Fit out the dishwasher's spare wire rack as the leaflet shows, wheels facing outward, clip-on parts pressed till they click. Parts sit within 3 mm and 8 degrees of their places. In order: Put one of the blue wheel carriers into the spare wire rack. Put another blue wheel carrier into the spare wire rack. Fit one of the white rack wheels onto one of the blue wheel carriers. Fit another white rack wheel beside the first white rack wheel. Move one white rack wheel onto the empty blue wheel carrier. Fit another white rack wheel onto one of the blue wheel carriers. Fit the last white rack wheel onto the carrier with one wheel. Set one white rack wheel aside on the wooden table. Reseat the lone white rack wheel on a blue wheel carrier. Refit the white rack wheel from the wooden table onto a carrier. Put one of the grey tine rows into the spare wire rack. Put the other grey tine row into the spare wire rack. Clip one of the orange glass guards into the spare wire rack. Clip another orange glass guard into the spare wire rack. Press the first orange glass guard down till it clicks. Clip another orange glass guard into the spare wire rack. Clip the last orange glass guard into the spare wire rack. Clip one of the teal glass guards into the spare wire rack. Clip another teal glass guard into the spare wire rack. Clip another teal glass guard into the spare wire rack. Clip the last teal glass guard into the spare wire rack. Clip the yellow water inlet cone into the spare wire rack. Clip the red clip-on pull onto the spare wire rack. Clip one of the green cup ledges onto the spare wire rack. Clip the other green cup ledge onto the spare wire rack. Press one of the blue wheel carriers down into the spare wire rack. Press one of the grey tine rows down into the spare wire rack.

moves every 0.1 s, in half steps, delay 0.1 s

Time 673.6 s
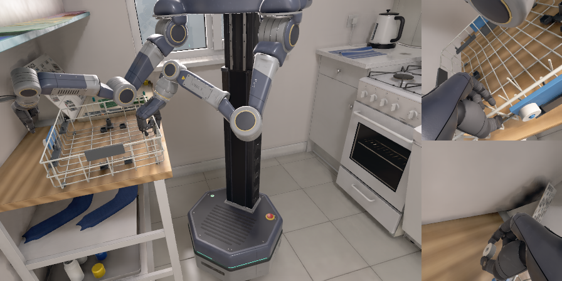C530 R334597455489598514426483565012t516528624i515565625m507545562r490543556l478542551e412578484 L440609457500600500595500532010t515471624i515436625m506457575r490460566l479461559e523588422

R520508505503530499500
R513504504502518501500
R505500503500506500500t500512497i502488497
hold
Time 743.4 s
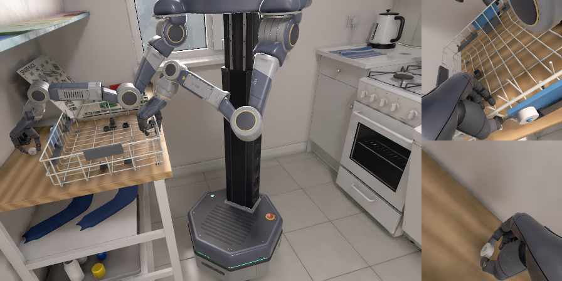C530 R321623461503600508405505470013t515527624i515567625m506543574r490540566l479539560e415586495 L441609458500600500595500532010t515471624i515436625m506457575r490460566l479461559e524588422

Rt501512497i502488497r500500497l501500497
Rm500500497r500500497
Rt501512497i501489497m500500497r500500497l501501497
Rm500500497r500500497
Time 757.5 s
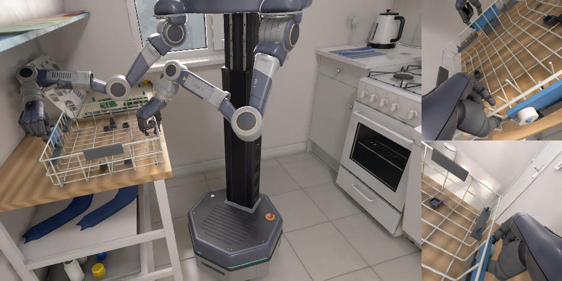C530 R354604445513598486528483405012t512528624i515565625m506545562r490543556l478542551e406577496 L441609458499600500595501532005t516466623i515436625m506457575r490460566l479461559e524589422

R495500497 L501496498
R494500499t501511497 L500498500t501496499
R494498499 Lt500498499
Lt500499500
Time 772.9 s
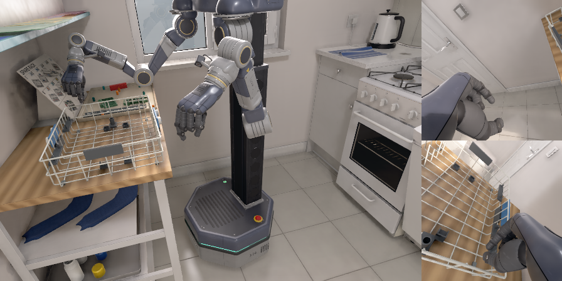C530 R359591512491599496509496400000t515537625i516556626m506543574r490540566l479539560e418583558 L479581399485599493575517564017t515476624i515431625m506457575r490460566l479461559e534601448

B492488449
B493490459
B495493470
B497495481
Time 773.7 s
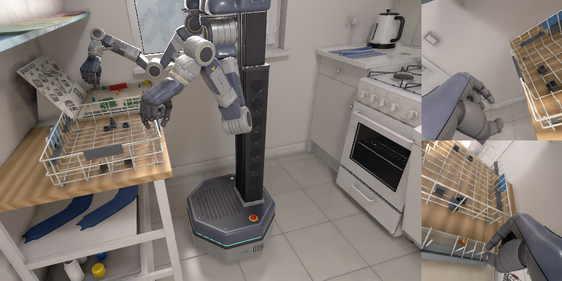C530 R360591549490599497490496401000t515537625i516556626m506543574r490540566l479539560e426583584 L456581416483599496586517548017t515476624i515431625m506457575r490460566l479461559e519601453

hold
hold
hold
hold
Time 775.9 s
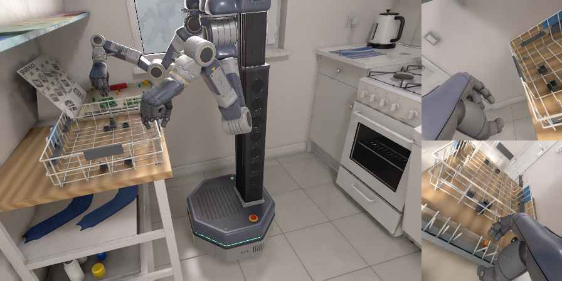C530 R369601553497600499517499401051t515515625i523582626m506580625r490540566l479539560e428585586 L457581416483599496586517548017t515476624i515431625m506457575r490460566l479461559e519601453

R521548508501494498500t500502500i500495500m500496500
R515550505500496500500t500502500i500496500m500498500
R508542502t500502499m500496499r500500499l500500499
R504532502t500501500m500499500r499500500l501500500
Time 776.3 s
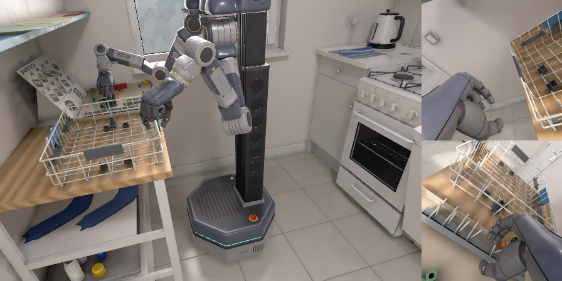C530 R374612555500600500524500403036t515521625i523573626m506572625r490540566l479539560e433589587 L457581416483599496586517548017t515476624i515431625m506457575r490460566l479461559e519601453

R502516501l501500500
R502504501l500500501
hold
hold
R502508501r501500500
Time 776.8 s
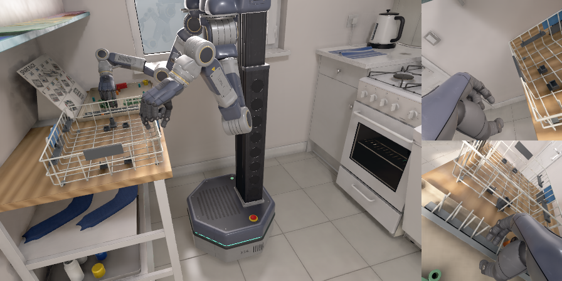C530 R374616555500600500524500403034t515522624i523571626m506571625r489540566l479539560e434590587 L457581416483599496586517548017t515476624i515431625m506457575r490460566l479461559e519601453

R500516500l500500499
R500516500
R501512503
R502508510
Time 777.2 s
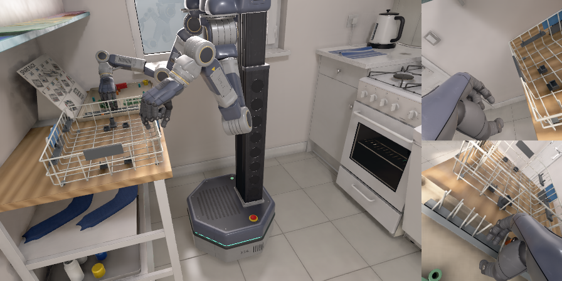C530 R374619555500600500524500403034t515522624i523571626m506571625r490540566l478539559e435591587 L457581416483599496586517548017t515476624i515431625m506457575r490460566l479461559e519601453

R499504515
R498500517
R498496514
R498496513
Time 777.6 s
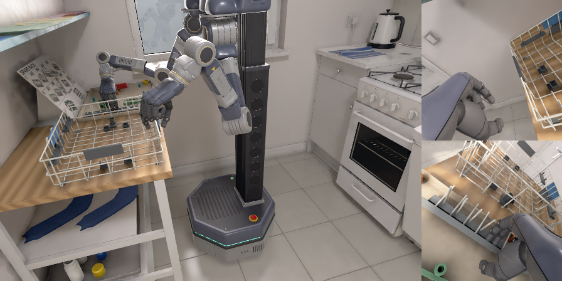C530 R373620557500600500524500403034t515522624i523571626m506571625r490540566l478539559e435591588 L457581416483599496586517548017t515476624i515431625m506457575r490460566l479461559e519601453

R498498513
R499500511
R500502509
hold
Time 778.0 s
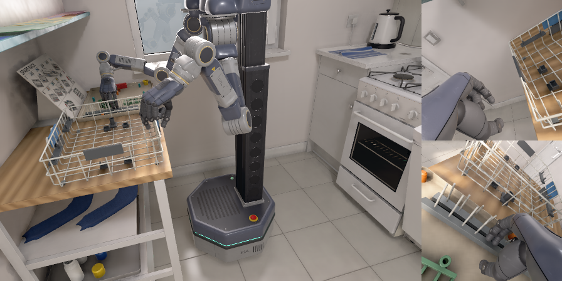C530 R373620560500600500524500403034t515522624i523571626m506571625r490540566l478539559e435591589 L457581416483599496586517548017t515476624i515431625m506457575r490460566l479461559e519601453

hold
hold
R500496504
R497492510
R498488513
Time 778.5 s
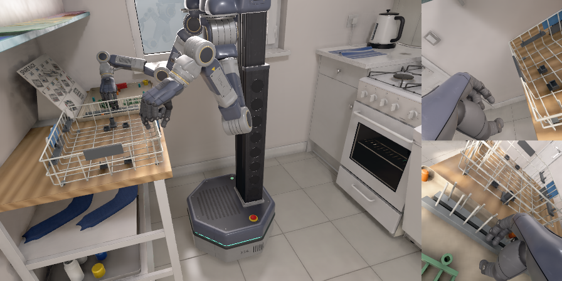C530 R373620560500600500524500403034t515522624i523571626m506571625r490540566l478539559e435590589 L457581416483599496586517548017t515476624i515431625m506457575r490460566l479461559e519601453

R499482511
R500474509
R502468505
R504462500
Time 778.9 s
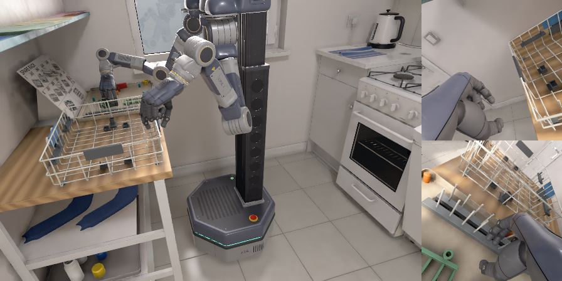C530 R372616563500600500524500403034t515522624i523571626m506571625r490540566l478539559e433589590 L457581416483599496586517548017t515476624i515431625m506457575r490460566l479461559e519601453

R505456494
R506458483
R508466470
R509478462
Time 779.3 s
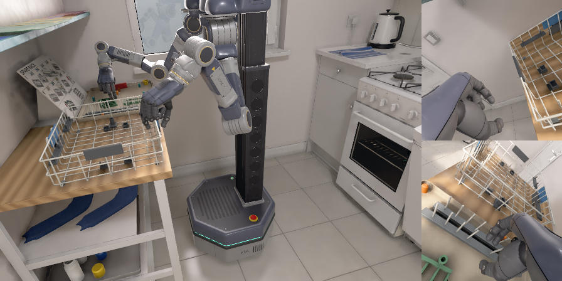C530 R373608561499600500524500403034t515522624i523571626m506571625r490540566l478539559e431587589 L457581416483599496586517548017t515476624i515431625m506457575r490460566l479461559e519601453

R510486460
R510494465
R509498471
R508500484
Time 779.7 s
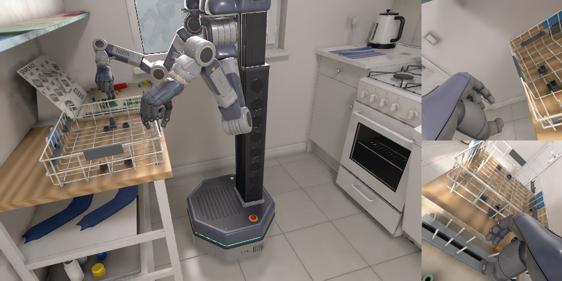C530 R374604553500600500524500403034t515522624i523571626m506571625r490540566l478539559e431587586 L457581416483599496586517548017t515476624i515431625m506457575r490460566l479461559e519601453

hold
hold
hold
Rt500499500i500502500
Rt500492501i500509502m500506501r500499505l501500501
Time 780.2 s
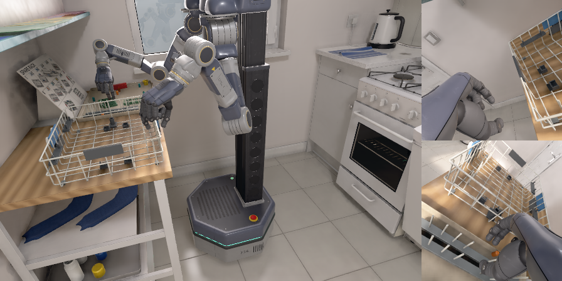C530 R375604550500600500524500403034t515522624i523571626m506571625r490540566l478539559e431588585 L457581416483599496586517548017t515476624i515431625m506457575r490460566l479461559e519601453

Rt500482501i499522501m500515502r499502526l502497514
Rt500473500i498526500m499521502r497528550l499510539
Rt500477499i498523497m498523500r496556548l493542546
Rt500486498m498516499r498556527l491562528
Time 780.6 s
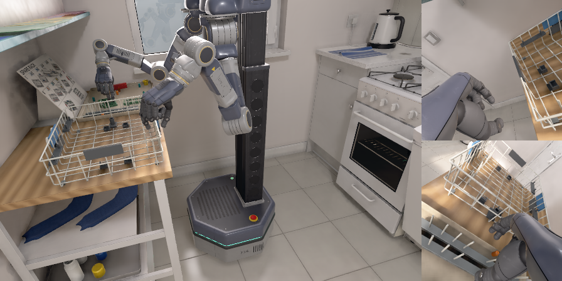C530 R375604550500600500524500403078t515499626i522597627m506589628r488552608l479541589e431588585 L457581416483599496586517548017t515476624i515431625m506457575r490460566l479461559e519601453

Rt500492498i499506498m499513498r500535505l495550505
Rr501515498
Rr500510499l500510495
R501500498t500511501i500492501m500492500r500493499l500490504
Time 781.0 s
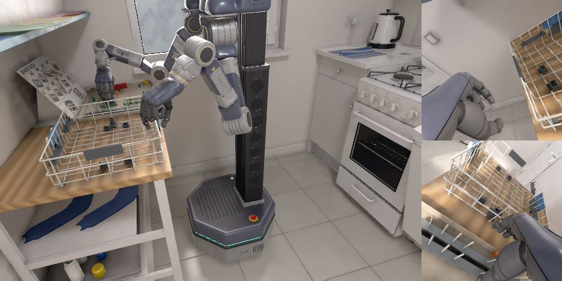C530 R375604550500600500524500403096t515489623i521604625m504605626r487601622l472599605e431588585 L457581416483599496586517548017t515476624i515431625m506457575r490460566l479461559e519601453

R502502492t500511501i500488501m500489500r500489500l500490504
R501506489500498500500t500513501m500489500l501489504
R501510489t500511500i500495499m500489500r500489500l500489501
R502514492t500512500i500493499m500488500r500489500l500492499
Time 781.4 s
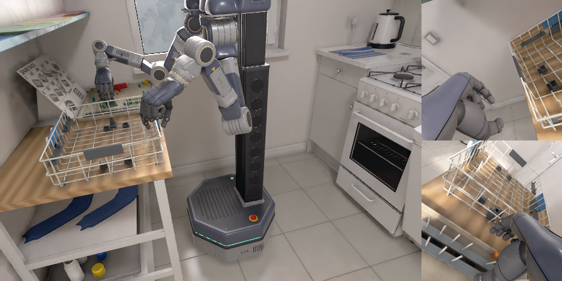C530 R375606549500600500524500403076t515502625i521592626m504594626r487592622l473586610e431588584 L457581416483599496586517548017t515476624i515431625m506457575r490460566l479461559e519601453

R503522495t500511500i500491500m500488500r500489500l499494499
R501526498t500511500i500491500m500488500r500488500l500493499
R502530501t500510500i500490500m500488500r500488500l500496500
R502532501t500509500i500490500m500487500r500489500l500496500
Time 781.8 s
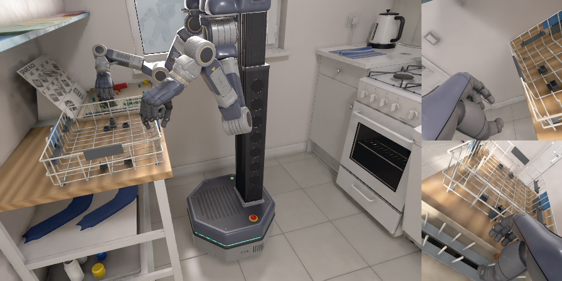C530 R375611547500600500524500403049t515516625i521582626m504578626r487576622l473575609e433589584 L457581416483599496586517548017t515476624i515431625m506457575r490460566l479461559e519601453

R502532501t500509500i500488500m500494500r500494500l500496500
R501528503t500503500i500493500m500495500l500496500
R503522504t500504500i500494500l500497500
R501514503t500504499i500496499m500497499
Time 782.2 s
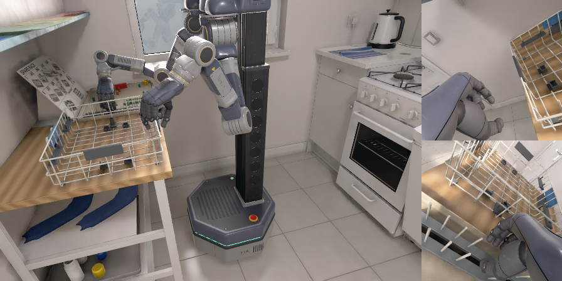C530 R375617547500600500524500403030t515524625i521570626m504569626r487568622l472571609e435591584 L457581416483599496586517548017t515476624i515431625m506457575r490460566l479461559e519601453

R502506501t500502500i500498500m500499500
hold
hold
hold
R504504502
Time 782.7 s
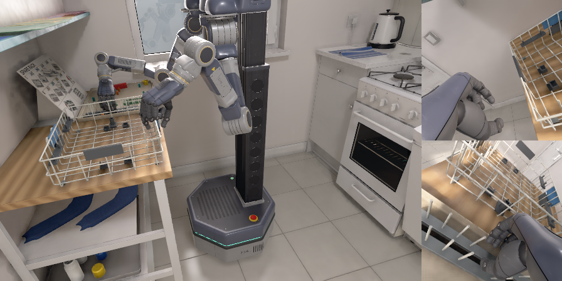C530 R375619547500600500524500403026t515526625i520567626m504567626r487568622l472570609e435591584 L457581416483599496586517548017t515476624i515431625m506457575r490460566l479461559e519601453

R506510501
R506512501
R504510502
R502506505
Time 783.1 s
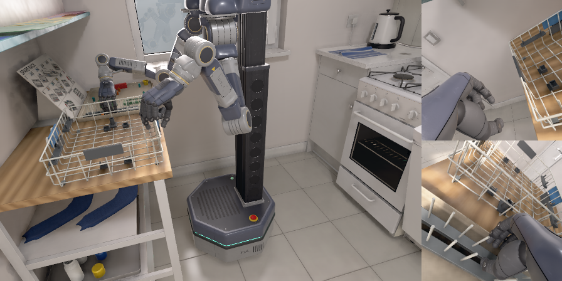C530 R376621547500600500524500403025t515526625i520567626m504567626r487568622l472570609e436592584 L457581416483599496586517548017t515476624i515431625m506457575r490460566l479461559e519601453

R500504509
R499502511
R500502509
R501502503
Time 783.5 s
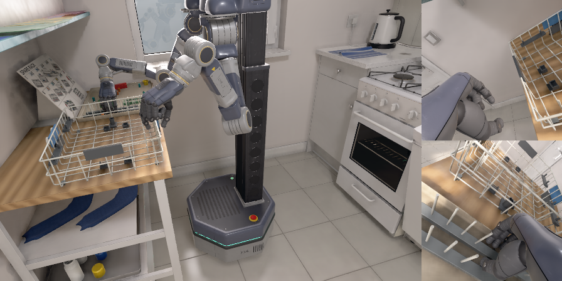C530 R375622549500600500524500403025t515526625i520567626m504567626r487568622l472570609e437592585 L457581416483599496586517548017t515476624i515431625m506457575r490460566l479461559e519601453

R503504499
R504506497
R504506497m500501500
hold
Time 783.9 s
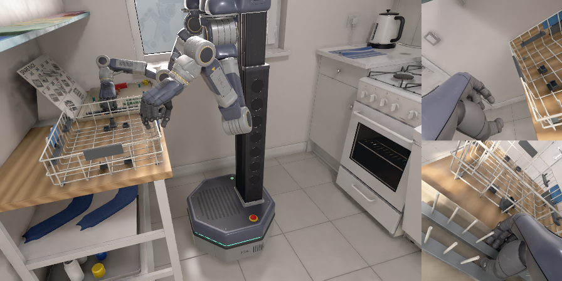C530 R375623549500600500524500403024t515526625i520567626m504565625r487568622l472570609e437592585 L457581416483599496586517548017t515476624i515431625m506457575r490460566l479461559e519601453

Rm500504500
hold
Rm499505501
R504500497t500502499i500497499m499504501r500497500l500497500
Rt500507499i500495499m500501501
Rt501512497i500493498m500499500r500493500l500493500
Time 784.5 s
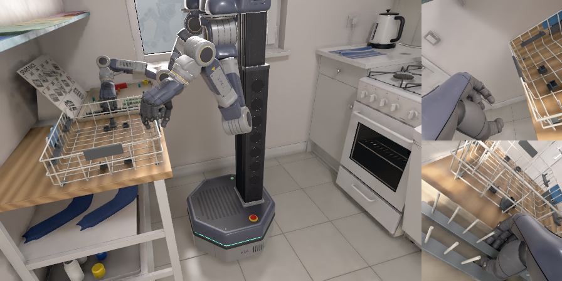C530 R376623548500600499524499403022t515528624i520566625m504565624r487567622l472569609e437593585 L457581416483599496586517548017t515476624i515431625m506457575r490459566l479460559e519601453

R502500501t502518495i500491498m500497500
R501500503t502522492i500488496m500496499r500495500
Rm500496498r500495498l500498500
Ri500487496m500494498r501494498l500498500
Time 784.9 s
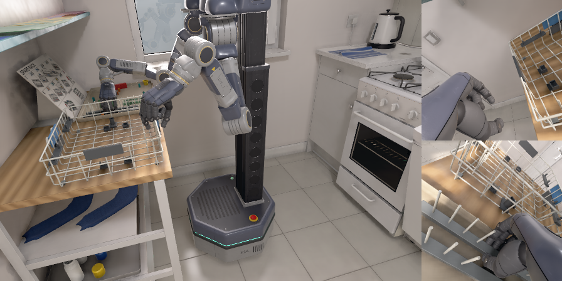C530 R376623548500600499524500403013t516535623i521562625m504563624r487563623l472563609e437593585 L457581416483599496586517548017t515476624i515431625m506457575r490459566l479460559e519601453

R501500503
Rt502520492i499487496r501496498
hold
hold
R501494503
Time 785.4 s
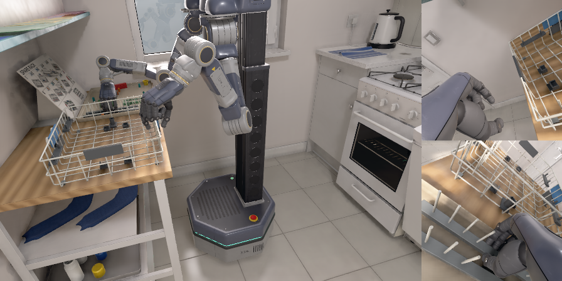C530 R376623548500600500525500403012t516534623i521562625m504562624r488562622l472561609e437593585 L457581416483599496586517548017t515476624i515431625m506457575r490459566l479460559e519601453

R501486503r500497499
R501478503
R502472501
R503466499
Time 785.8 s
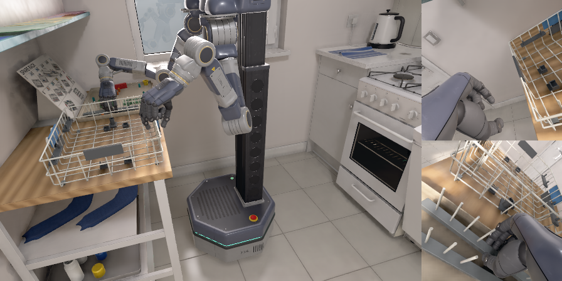C530 R375621549500600500524500403012t516535623i520562625m504562624r488561621l472561609e436592585 L457581416483599496586517548017t515476624i515431625m506457575r490459566l479460559e519601453

R503460499
R502458501
R499458502t500520492i500486495m501495498r500499500
R501462503
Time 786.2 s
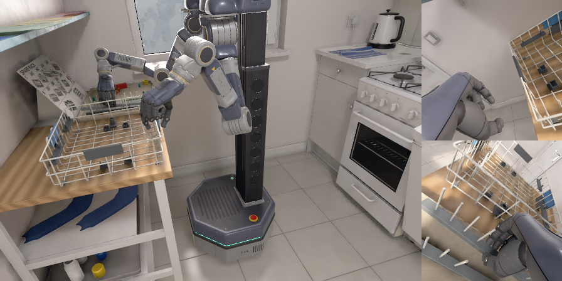C530 R376613549500600500524500403012t516535623i520562625m504562624r488561621l472561609e434590585 L457581416483599496586517548017t515476624i515431625m506457575r490459566l479460559e519601453

R501466503
R502480501
hold
hold
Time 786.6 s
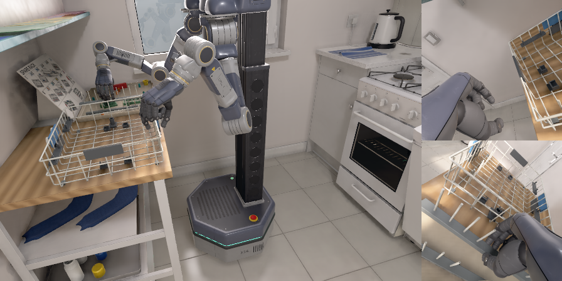C530 R375606549500600500524500403012t516535623i521562625m504562624r488561622l472561609e432588584 L457581416483599496586517548017t515476624i515431625m506457575r490459566l479460559e519601453

hold
R501488498500508500500t499516494i499488496r500498499
R500474496500516500500t499514495i499489496m500496498
R502460492500524500500t499513496
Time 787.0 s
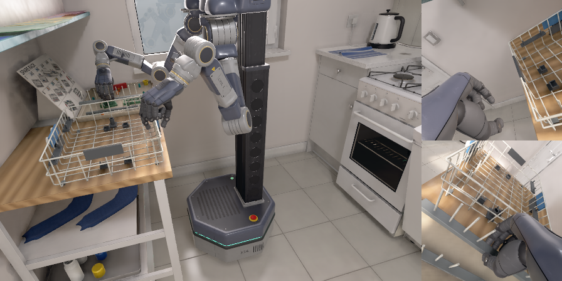C530 R375605548500600500520500402012t516535623i521562625m504562624r488561621l472561609e432588584 L457581416483599496586517548017t515476624i515431625m506457575r490459566l479460559e519601453

R501452489500532500500t499512496i500490497m500497499r500499500
R502454483500534500500t499512496i500492497
R501462476500534500500i500492498
R504470469500534500500t500511497
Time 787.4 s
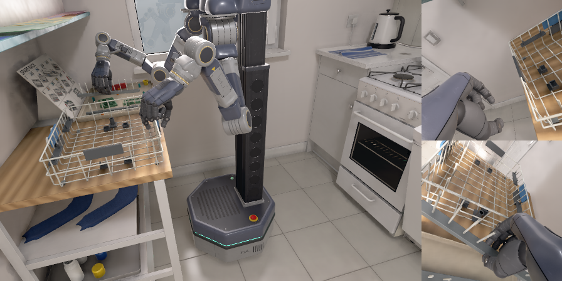C530 R375595545500600500497500400013t515534623i521562625m504562624r487562622l472561609e432588582 L457581416483599496586517548017t515476624i515431625m506457575r490459566l479460559e519601453

R504474464500534500500i500493498
R507480459500534500500
R508484451500534500500
R510490443500534500500
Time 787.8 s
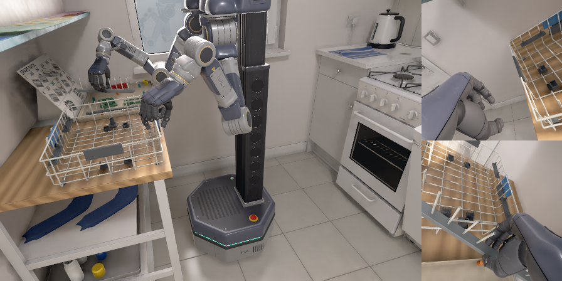C530 R376591536500600500472500404013t515533624i521562625m504562624r487562622l472561609e434590578 L457581416483599496586517548017t515476624i515431625m506457575r490459566l479460559e519601453

R512492439499534502500
R512492448499528502500
R508494464500518500500
R504496482500510500500
